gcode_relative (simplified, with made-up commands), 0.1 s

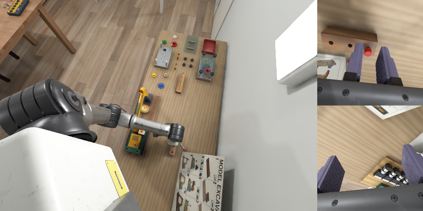R 60 -240 210, -2 -1 -100, 2 -100 1, 94. L 319 114 84, 0 0 -100, 69 72 0, 24. Base. Head 61 69. Camera 187 49 938, 18 31 -93, 87 -49 0

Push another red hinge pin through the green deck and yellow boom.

T2 G91 G1 X1.5 Y-1.3 Z-4.2 A0.0 B0.0 C0.0 S30.0
